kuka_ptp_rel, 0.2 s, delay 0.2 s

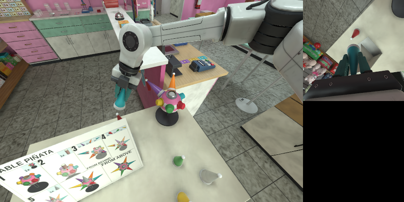R joints 34 99 -103 92 -67 59 80, 822 190 1075, 1 39 -92, -50 -80 -34, 31. Torso joints 485. Base. Head -20 52. Camera 513 169 1399, 58 -21 -79, -34 -94 0

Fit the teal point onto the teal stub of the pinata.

PTP_REL {A1 8.10, A2 -3.43, A3 2.72, A4 1.07, A5 3.14, A6 1.42, A7 -7.80}
GRIP(0.0)
